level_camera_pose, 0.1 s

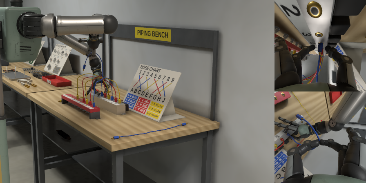R -280 261 2426, -13 64 76, -11 -77 63, 0, tips 0 -11 129, 23 77 145, 0 5 131, -23 89 140. L -229 528 2428, 24 76 -60, 91 4 41, 27, tips 0 23 145, 23 -98 133, 0 -22 146, -23 -95 136. Base. Camera 608, 0 21 98, 100 0 0
R430565857487564576489423563000t500500500i500500500m500500500r500500500 L443632857524576440591504541027t500500500i500500500m500500500r500500500 B500500500

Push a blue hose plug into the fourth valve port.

Rt500504498i500501500m500493496r500500499 Li500495495r500496497
